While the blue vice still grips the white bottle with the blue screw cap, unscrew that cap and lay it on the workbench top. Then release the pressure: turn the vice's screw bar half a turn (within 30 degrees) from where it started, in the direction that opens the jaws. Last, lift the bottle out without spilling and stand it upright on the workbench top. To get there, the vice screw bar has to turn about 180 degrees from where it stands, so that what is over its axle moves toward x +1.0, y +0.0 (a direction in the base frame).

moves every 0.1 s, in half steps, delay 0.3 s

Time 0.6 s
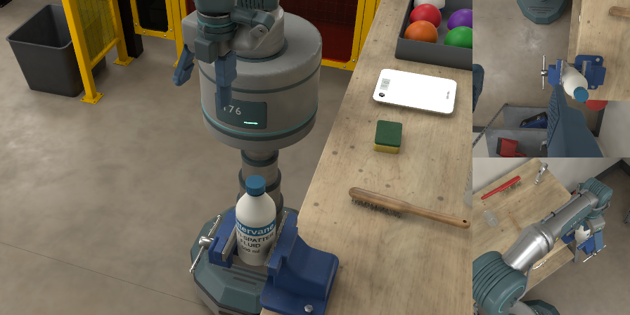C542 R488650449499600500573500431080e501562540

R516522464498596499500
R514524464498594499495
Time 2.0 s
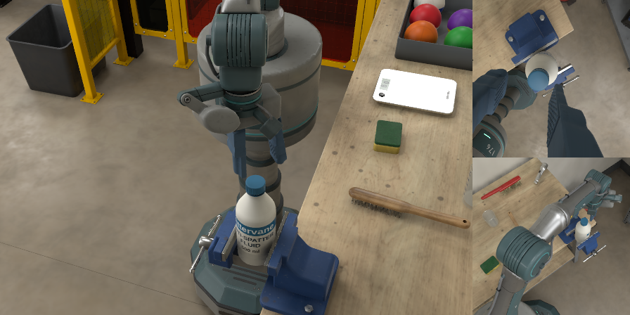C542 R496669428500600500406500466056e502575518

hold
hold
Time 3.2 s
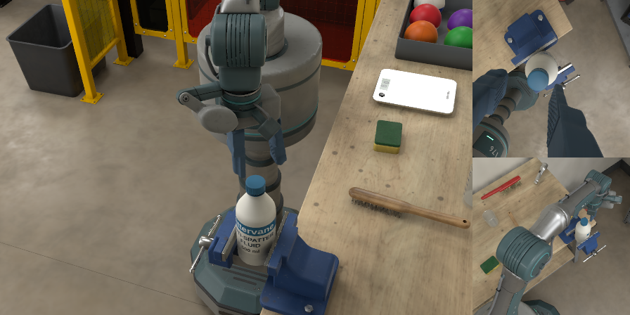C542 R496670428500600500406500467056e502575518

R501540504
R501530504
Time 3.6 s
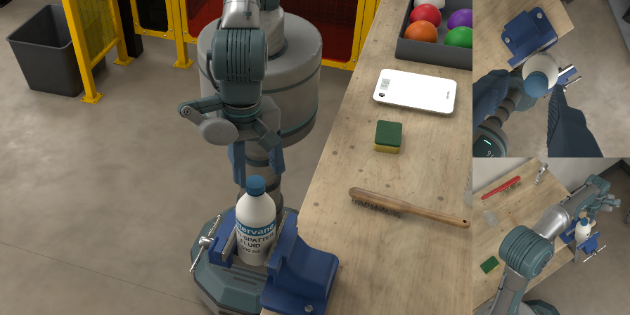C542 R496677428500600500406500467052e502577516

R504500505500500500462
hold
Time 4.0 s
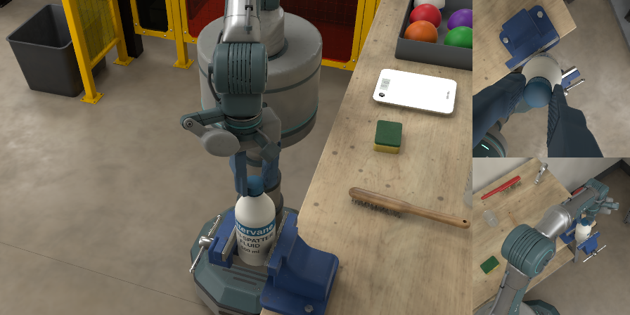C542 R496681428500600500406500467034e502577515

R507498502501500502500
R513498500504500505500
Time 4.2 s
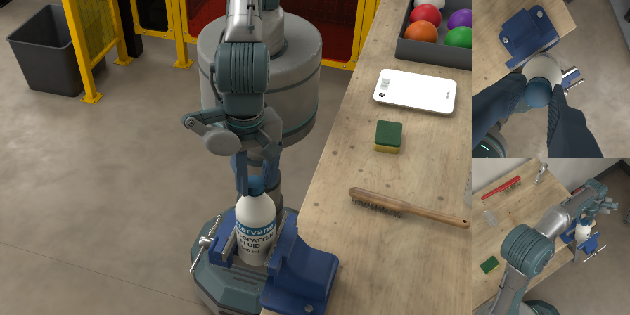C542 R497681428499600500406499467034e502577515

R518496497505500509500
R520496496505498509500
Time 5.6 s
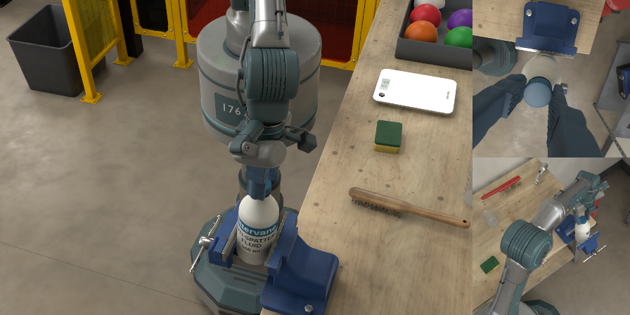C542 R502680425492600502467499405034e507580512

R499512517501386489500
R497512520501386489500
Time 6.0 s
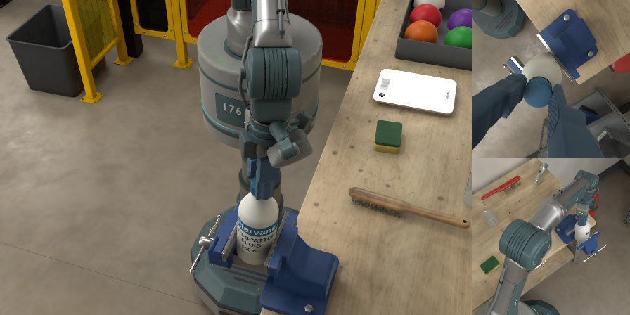C542 R504680426496600500544502410034e506579513

R504512520501386502500
R500512521501386502500
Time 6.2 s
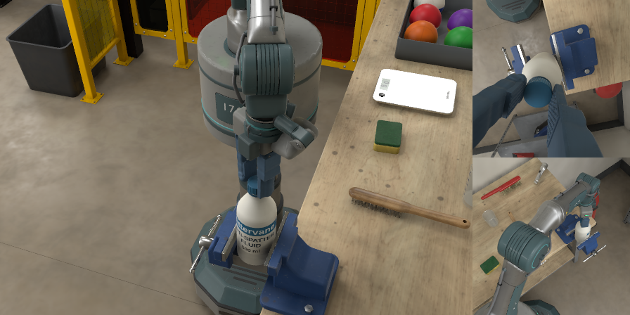C542 R504681427500600499575499434034e505578515

R496512522501386502500
R494512521501386502500
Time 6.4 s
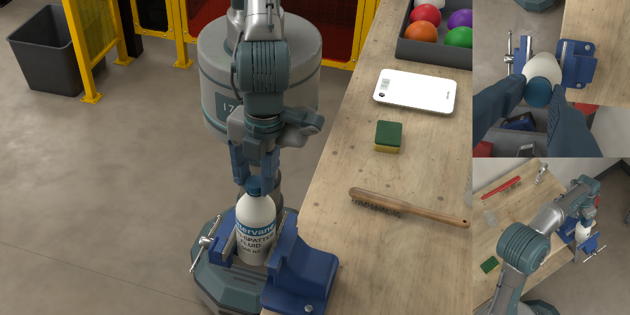C542 R505680429500600499595499469034e506577516

R491512519501386502500
R489512518501386502500
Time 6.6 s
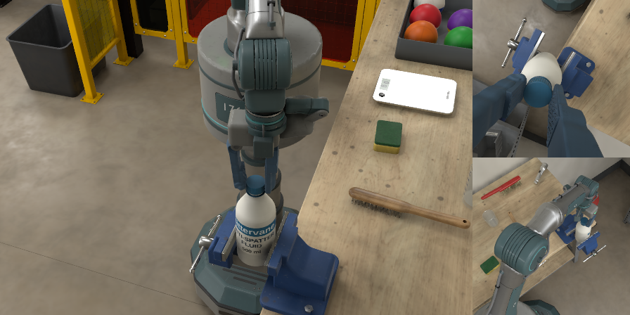C542 R505680430501600499600499508034e506576517

R486512515499384502500
R483512513499384502500
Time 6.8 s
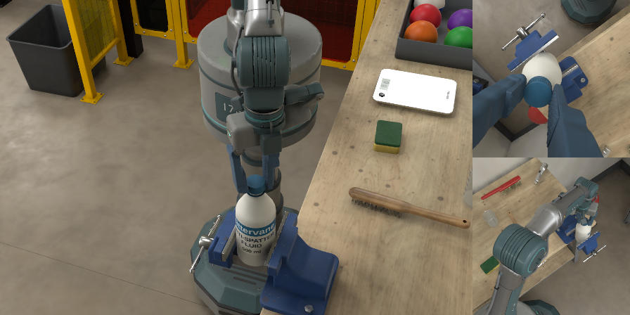C542 R505680432501600500589499546034e505575518

R482512510499386502500
R483512505498386501500
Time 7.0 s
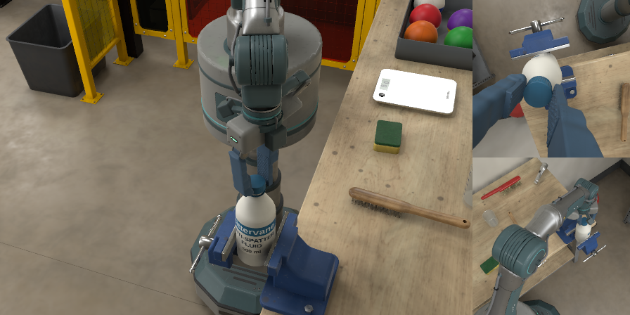C542 R504680433501600500564500577034e505574519

R482512501500386500500
R483512499498386501500
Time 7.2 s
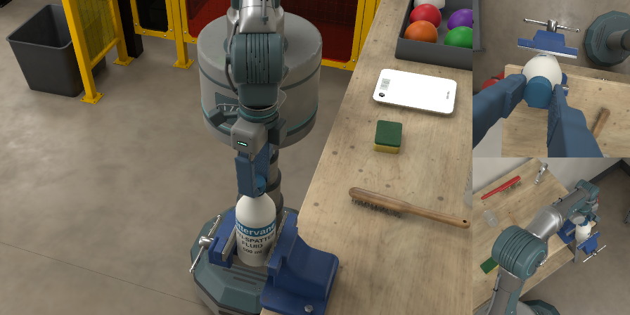C542 R502680434500600500528500596034e504574519

R484512496498386501500
R486512496498386501500
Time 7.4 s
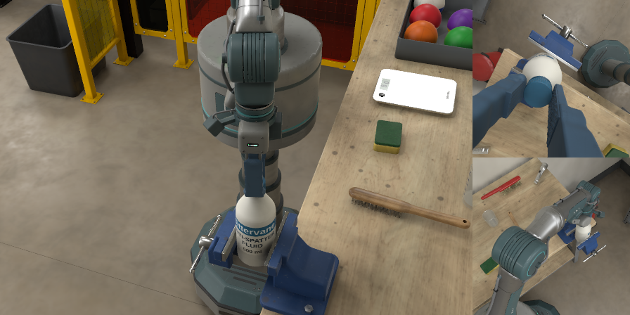C542 R500680434500600500489500599034e504574519

R488508495500398500500
R492500494500416500500
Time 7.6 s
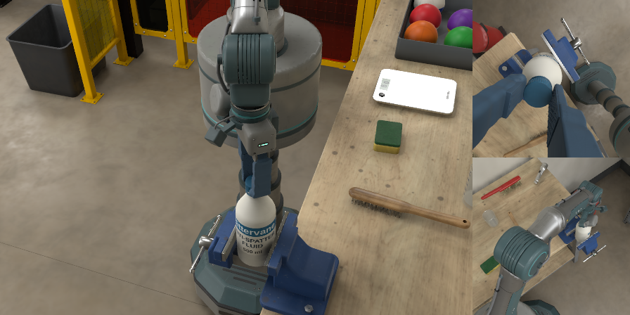C542 R499680434500600500451500587034e503575519

R495482497500450500500
R497460503500480500500
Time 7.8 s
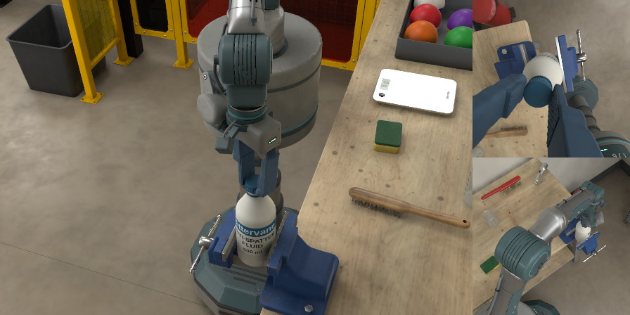C542 R497680433500600500421501562034e502575518

R498450507
R499458504
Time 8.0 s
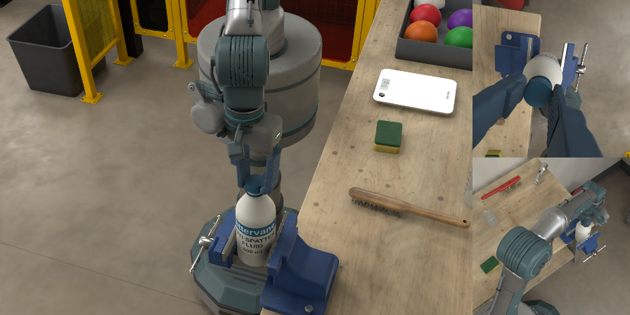C542 R497680431500600500407500537034e502575518

R499478502
hold
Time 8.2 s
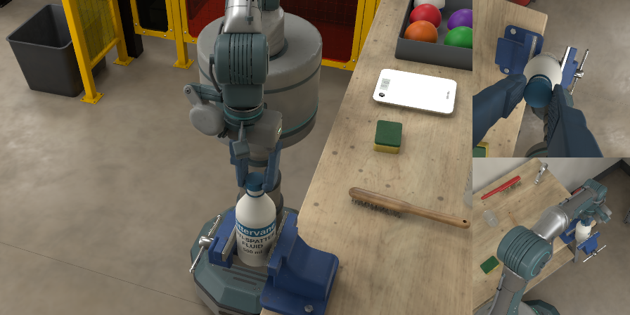C542 R497676432500600500407500536034e502574520

hold
hold
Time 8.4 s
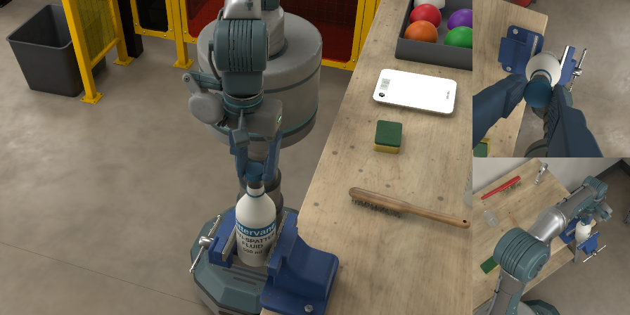C542 R497672432500600500407500536034e502573520

R510496512
R523496520500498500500
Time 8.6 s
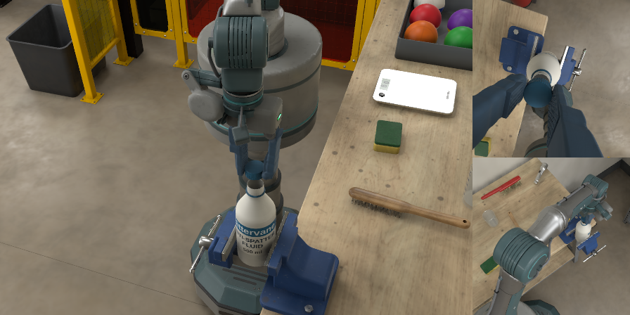C542 R497672432500600500407500536034e502573520

R546496536
R567498551
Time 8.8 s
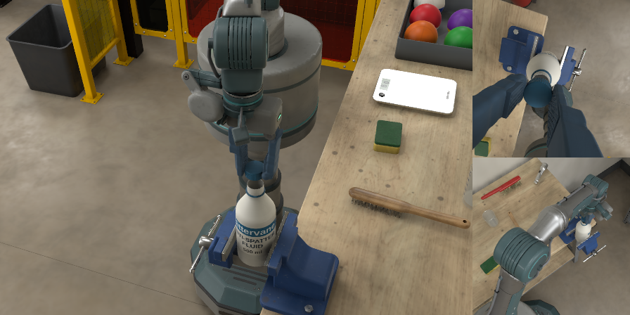C542 R497672432500600500407500536034e502573521

R583506563498508501500
R589516567494516500500
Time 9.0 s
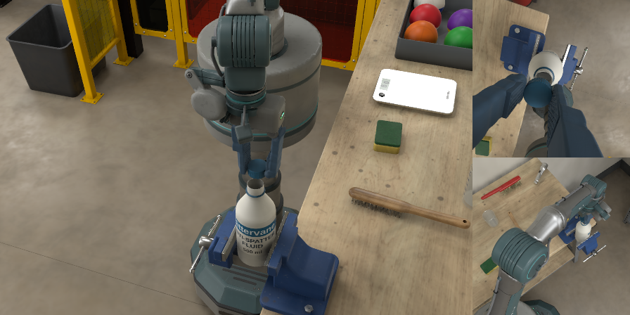C542 R501672435500600500406500535034e504571523

R583534563493524498500
R573552555494526495500
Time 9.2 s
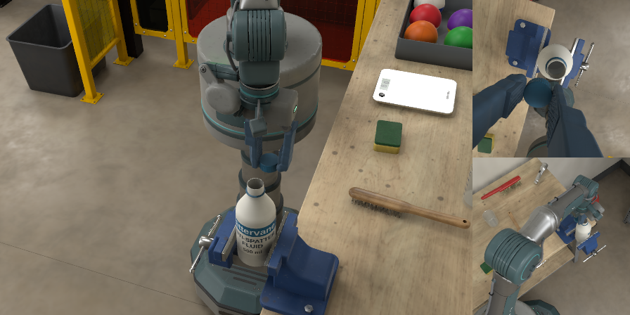C542 R508672439500600500406500535034e508568528

R560574547499530496500
R551588539501534496500
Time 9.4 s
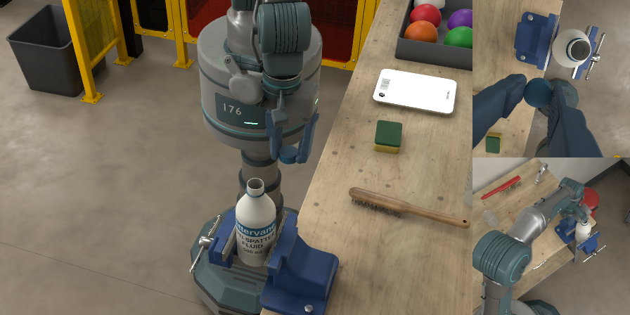C542 R517674446499600497409501542034e511566533

R539602532501538496500
R529610527499542496500
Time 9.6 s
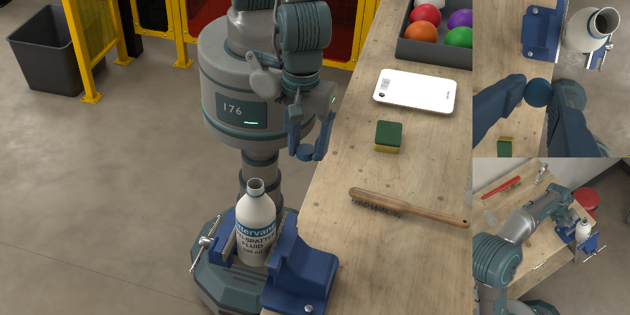C542 R524681451500600495414503551034e514566533

R521614523499544498500
R520614519499542498500
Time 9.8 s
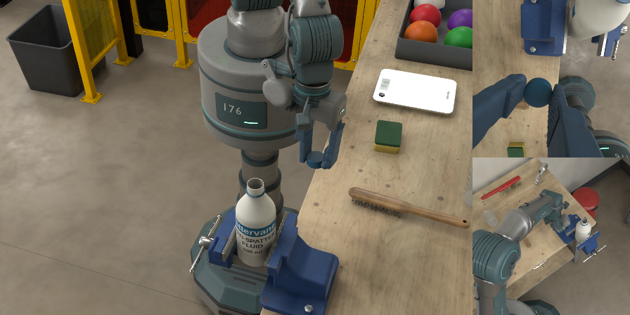C542 R530691454501600496421503561034e516568529

R517614516502536499500
R515614516504528499500
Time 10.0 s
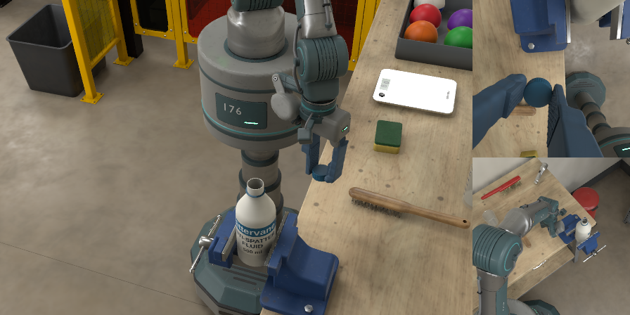C542 R532703456501600496431504573034e519572523

R510606512504516501500
R505596509504506501500
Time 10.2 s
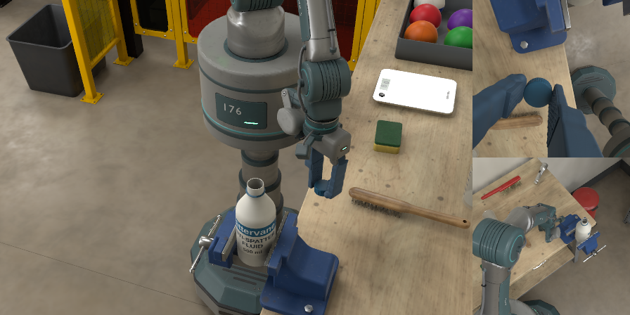C542 R535715458501600496443503582034e522578516

R500570506
R499548504
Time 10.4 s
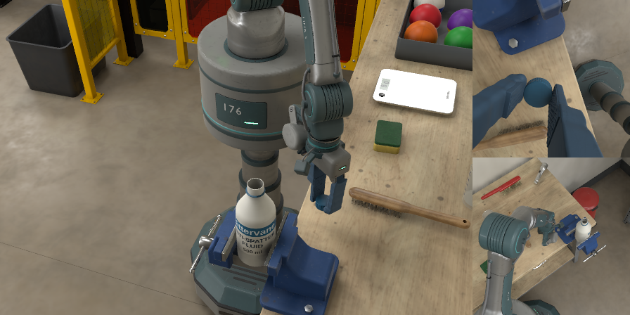C542 R536730459500600499451501587034e524585510

R499528502
R499520502
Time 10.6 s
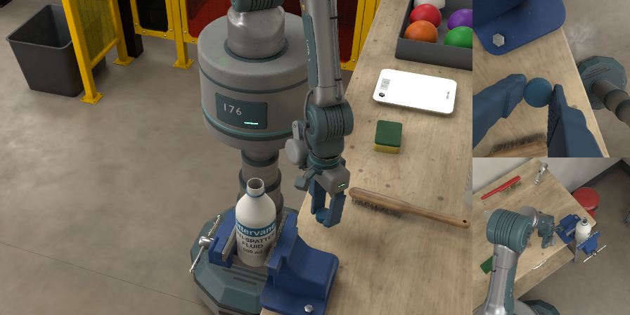C542 R537737459500600500451499587034e526591505

R499510502
hold
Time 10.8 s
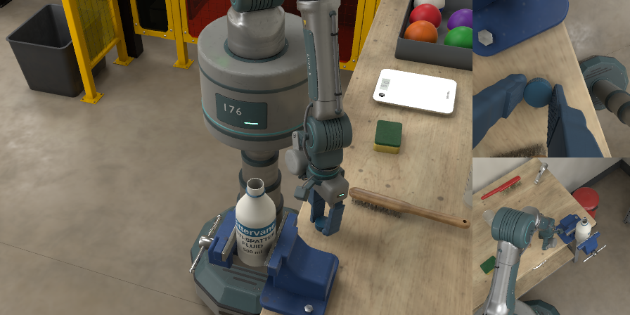C542 R537741459500600500451500587034e526593503

hold
R499498502
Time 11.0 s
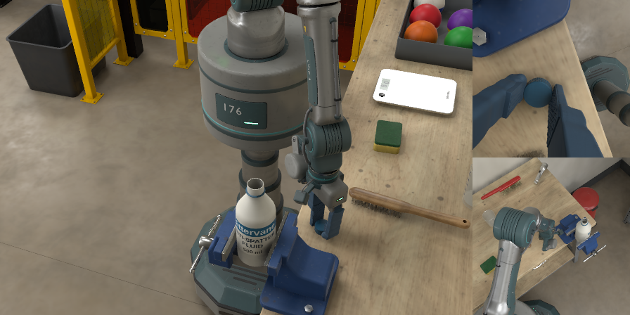C542 R537743459500600500451500587034e526594502

hold
hold
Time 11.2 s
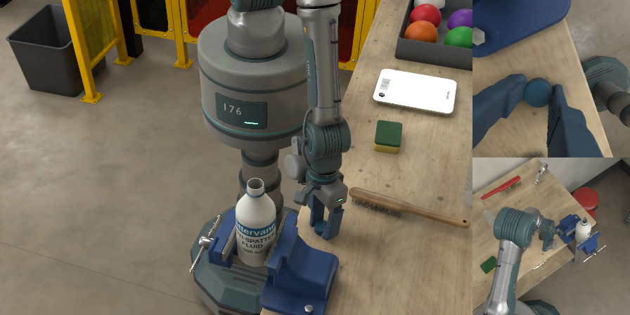C542 R537743459500600500451500587034e526594502

hold
R499498502500500500515
R499498502500500500512
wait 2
R499492502
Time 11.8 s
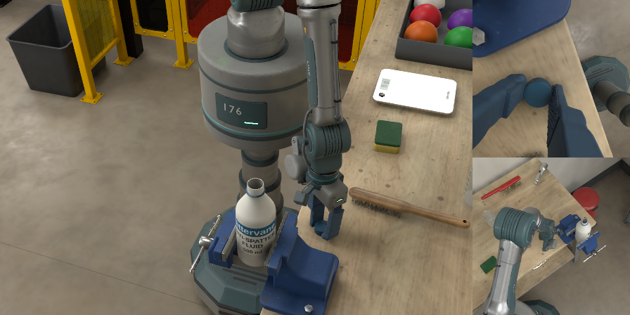C542 R537743459500600500451500587034e526594502

R499478504
R496460507
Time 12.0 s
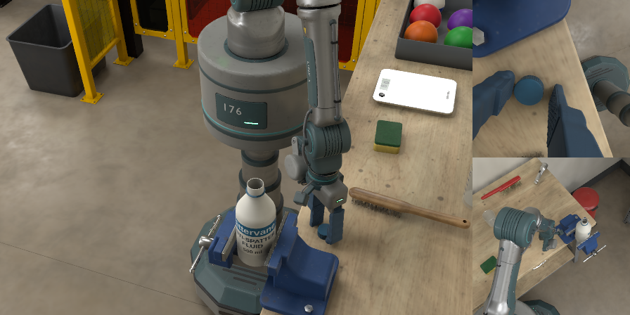C542 R537743459500600500451500587046e526594502

R491436511498502499500
R482426516499508498500
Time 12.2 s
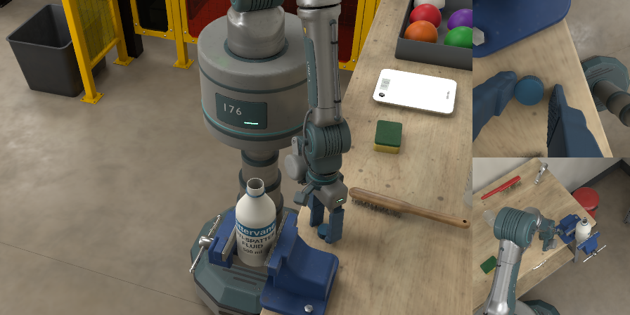C542 R537743459500600500451500587046e526593503

R466430520501516498500
R448448530510528497500
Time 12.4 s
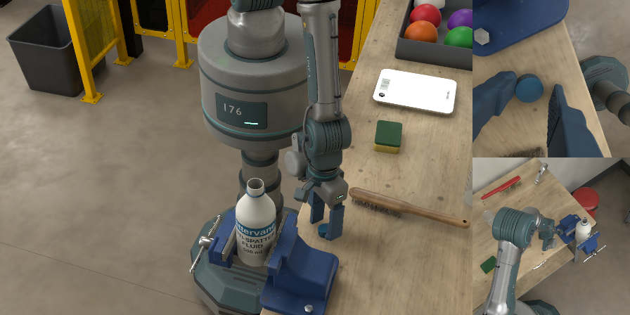C542 R536736460500600499452501588046e525589506

R428466540519546494500
R416480548529564491500
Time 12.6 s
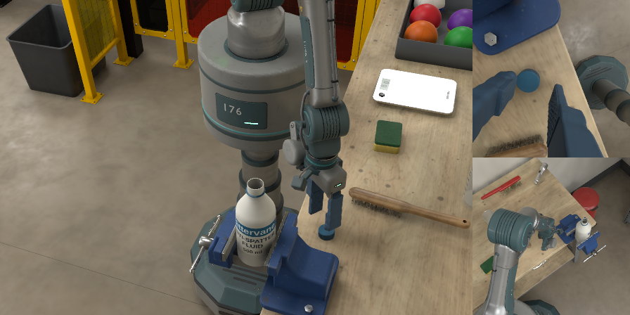C542 R534730462501600499455501589046e522583511

R414486553536576487500
R415486552541582484500
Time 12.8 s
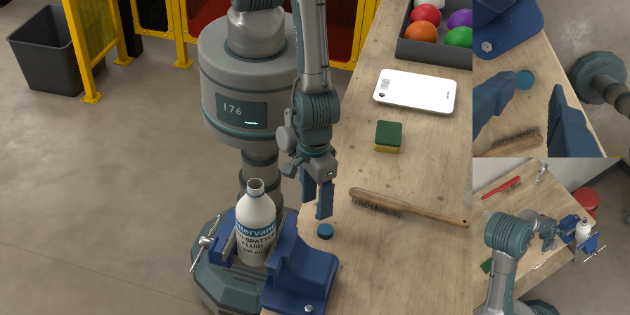C542 R528726465502600503465498594046e517580513

R421486551542586479500
R424486548543586475500
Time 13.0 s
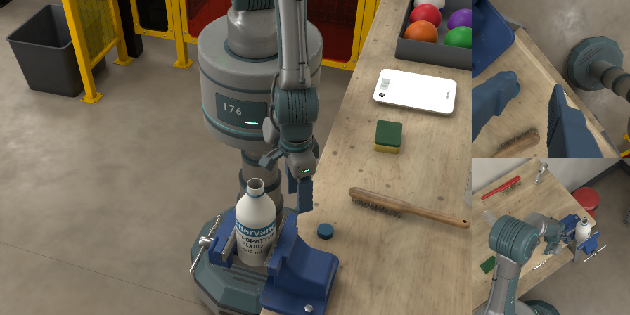C542 R520724470508599512489489599046e509580512

R427486543542584473500
R428486538541582469500
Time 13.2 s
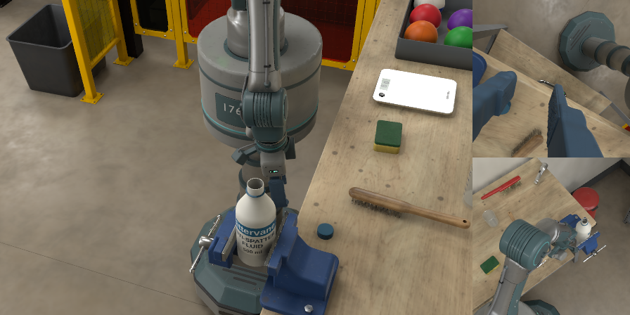C542 R511723475520596522517475595046e499581511

R428488532538582466500
R425490522534582461500
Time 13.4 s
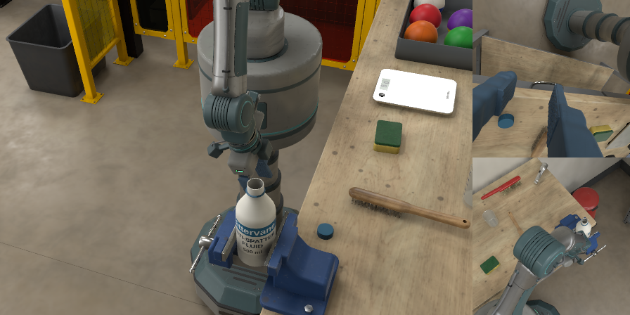C542 R504721479536589527541459581046e488584511

R423492506533580457500
R418496491529578452500
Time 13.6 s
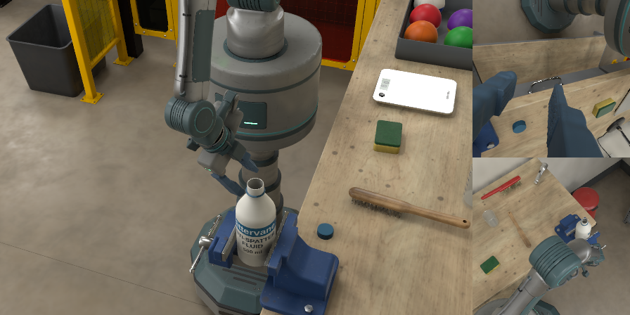C542 R494720484558578524559439554046e476587511

R416500469526574448500
R415506446521570444500
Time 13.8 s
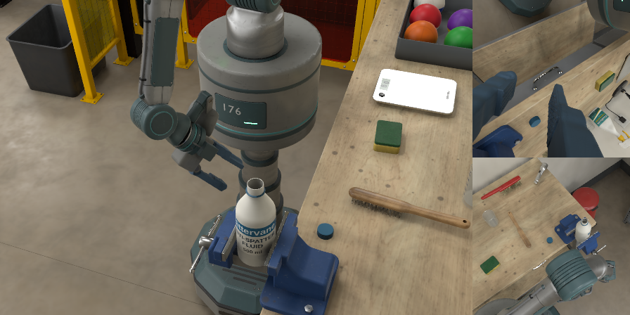C542 R488719485571569516561429535046e462593513

R420514420513562440500
R425520403505552440500
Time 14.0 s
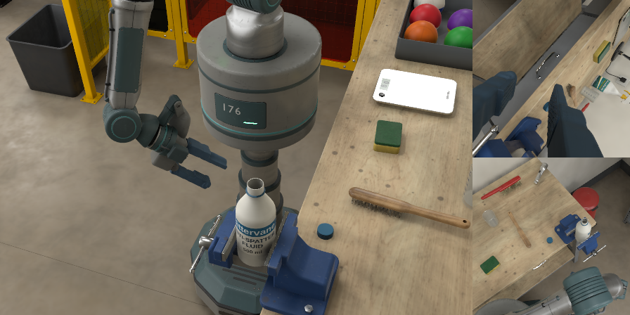C542 R479719483584554500553416511046e449602516

R436524392495538447500
R450524396488524460500
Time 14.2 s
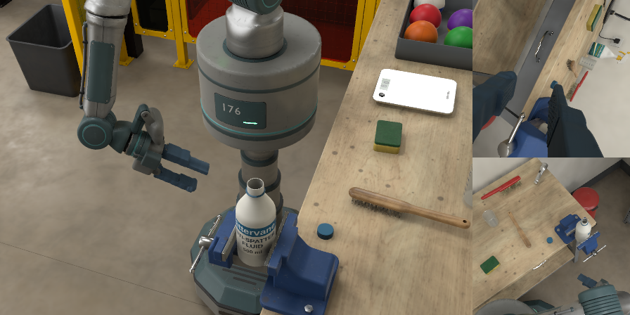C542 R468720475592531478530405492046e438614517

R472520412485512477500
R494516431487502491500
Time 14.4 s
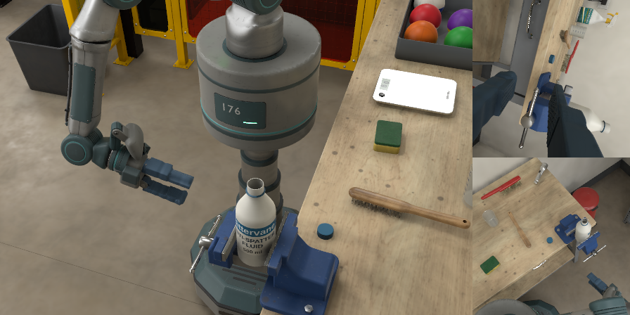C542 R460723464593513465510401490046e432630515

R521510446489496499500
R539506457492494502500
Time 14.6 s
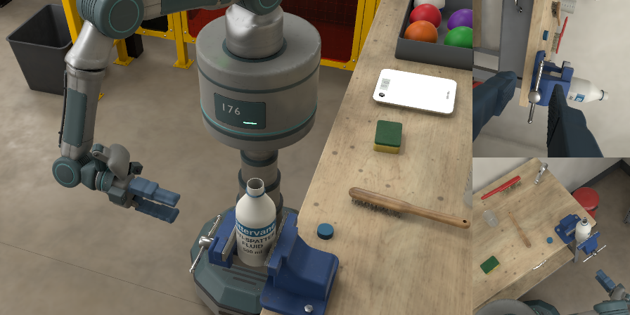C542 R456725457592503461501400493046e432642512

R545502470495496504500
R537500483
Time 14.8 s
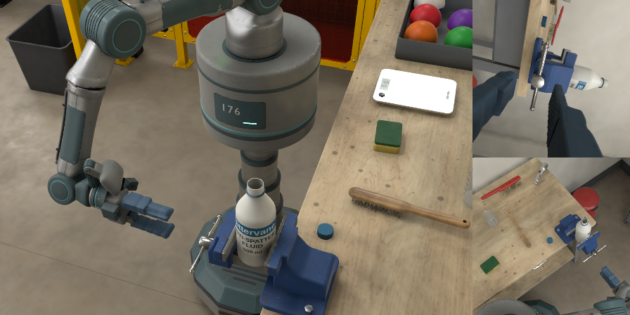C542 R456726450592500462499400497046e433647510

R521498494
hold
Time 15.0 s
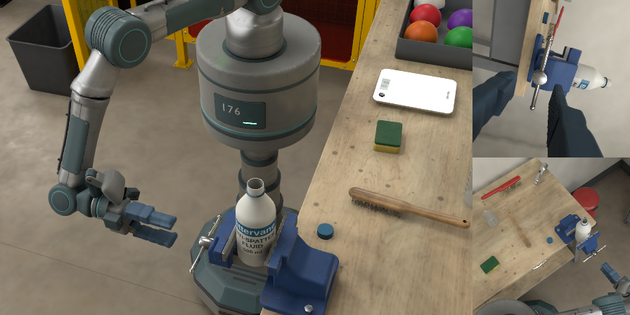C542 R461727446593500464500400500046e436648507

hold
hold
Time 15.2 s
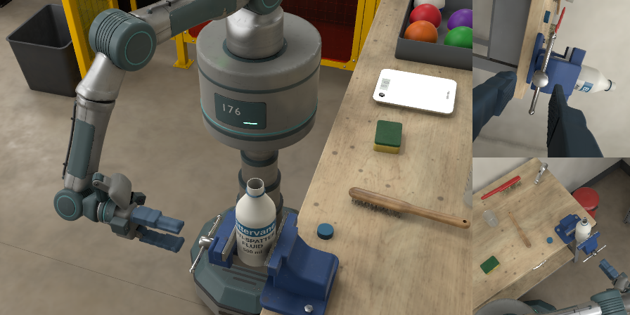C542 R463727445593500464500400500046e437647506

hold
R504498501
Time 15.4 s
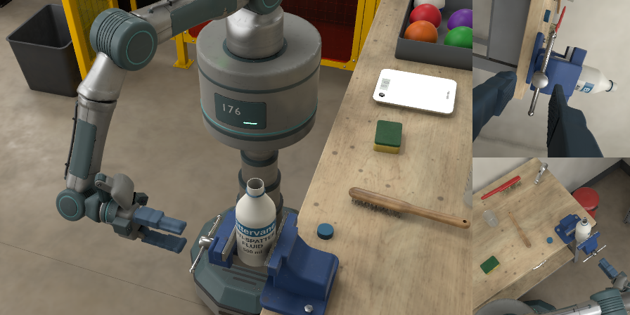C542 R463727445593500464500400500046e437647506

R506498500
R508498500
R506498500
hold
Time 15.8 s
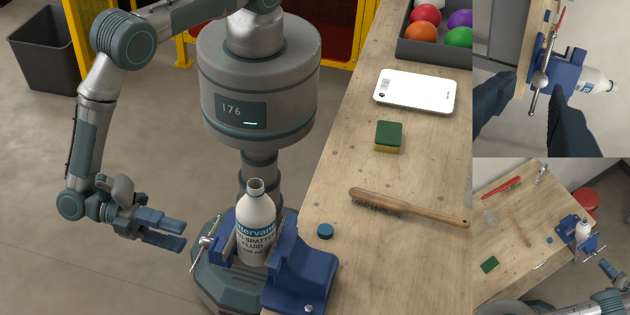C542 R463727444593500464500400500046e438647506

hold
R508498500
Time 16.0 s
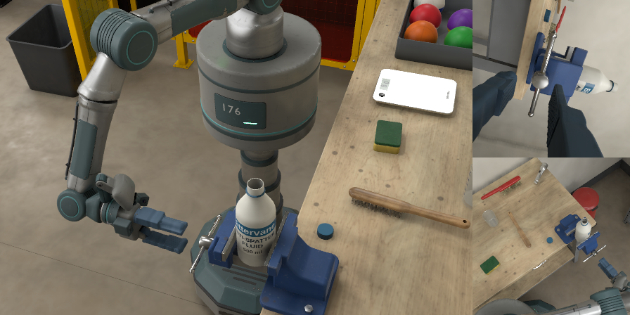C542 R464727444593500464500400500046e438647505

R518498497
R534498490
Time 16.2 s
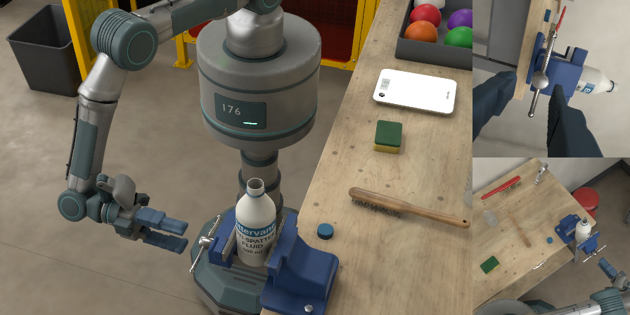C542 R464727444593500464500400500046e438647505

R548496486
R555498482
